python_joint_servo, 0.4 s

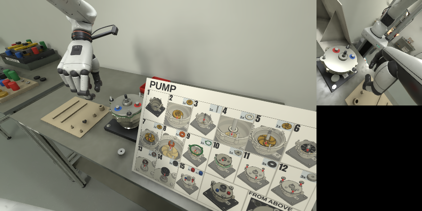R joints -15 41 76 -43 129 139, 540 123 1009, -6 -1 -100, -98 -16 6, 12, tips 25 42 155, 25 91 157, 9 61 105, -14 57 94, -31 55 85. Torso joints 586. Camera 136 -216 1321, 76 17 -63, 18 -98 -5
arm.servo_j([-0.263, 0.717, 1.333, -0.743, 2.251, 2.424])
arm.gripper.move(0.012)
arm.move_thumb(0.025, 0.042, 0.155)
arm.move_index(0.025, 0.091, 0.157)
arm.move_middle(0.009, 0.061, 0.105)
arm.move_ring(-0.014, 0.057, 0.094)
arm.move_little(-0.031, 0.055, 0.085)
torso.move(0.586)

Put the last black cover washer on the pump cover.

arm.servo_j([-0.371, 0.738, 1.350, -0.792, 2.196, 2.345])
arm.move_index(0.025, 0.090, 0.157)
arm.move_little(-0.030, 0.056, 0.084)
